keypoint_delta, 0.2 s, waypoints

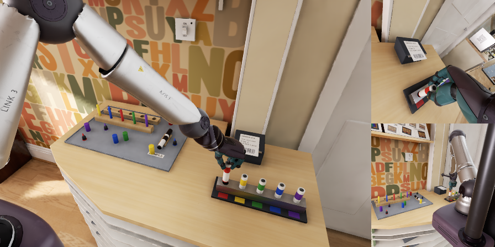R 135 514 477, 4 100 2, 96 -4 27, 11, tips 15 34 124, 23 60 125, 6 60 125, -10 43 55, -22 42 50. Base. Camera 643, 0 59 80, 100 0 0

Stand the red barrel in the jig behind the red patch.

R502503500508499503487500497t502518494i498490496m500491496r500500500l500500500 B500500500
